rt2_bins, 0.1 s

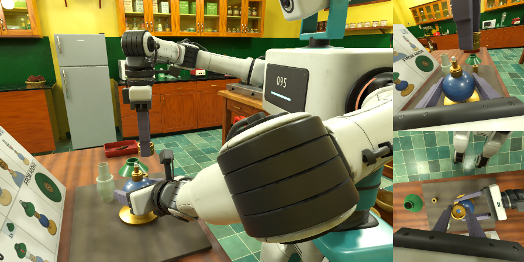R 469 -81 185, 0 0 -100, -2 100 0, 41. L 503 -63 77, 47 -81 -34, -86 -50 0, 85. Base. Camera 414 558 435, -12 -94 -31, -99 13 -1

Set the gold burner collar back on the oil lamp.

0 132 133 130 128 128 142 196 128 128 128 128 128 128 104 128 128 128
